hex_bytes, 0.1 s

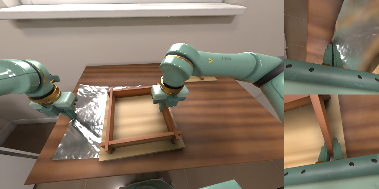R 89 340 211, 0 100 0, 99 0 14, 10. L -292 360 187, 1 100 0, 100 -1 9, 1. Base. Head -10 50. Camera 375, 0 77 64, 100 0 0

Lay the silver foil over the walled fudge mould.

800800800800800800FFF8017307F3800800800FFF800800800800800
